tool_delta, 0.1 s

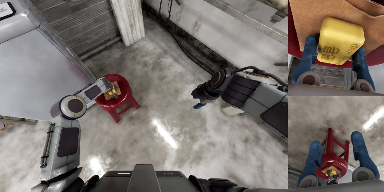R 240 420 144, 0 100 0, 0 0 -100, 48. L -264 688 330, -15 94 31, -90 0 -43, 58. Base. Head 0 69. Camera 1132, 0 93 36, 100 0 0

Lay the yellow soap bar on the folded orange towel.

L500500500500500500512 B500500500
